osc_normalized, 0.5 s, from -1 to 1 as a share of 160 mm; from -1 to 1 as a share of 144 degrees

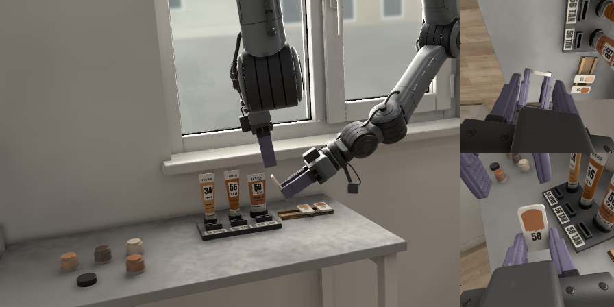R 239 7 886, 50 69 -52, 79 -61 -4, 33. L 256 40 966, -9 -13 -99, 80 -60 1, 47. Base. Camera -583 739 1211, 80 -56 -20, -59 -81 -8

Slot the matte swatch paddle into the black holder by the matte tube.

[-0.019, 0.013, 0.013, 0.001, -0.018, 0.007, 1.00, -0.010, -0.013, -0.052, -0.001, 0.003, 0.003, 0.00, 0.000, 0.000, 0.000]
